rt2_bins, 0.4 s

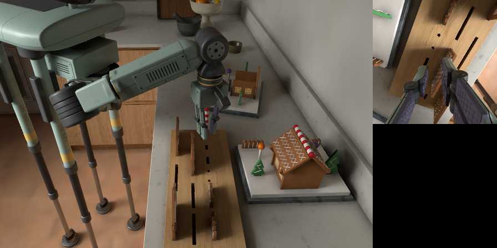R 676 -47 180, 1 1 -100, -55 -83 -1, 21. Base. Camera 977 -648 682, -43 69 -59, 85 53 0

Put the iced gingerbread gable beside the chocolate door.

0 139 53 132 128 128 92 210 128 128 128
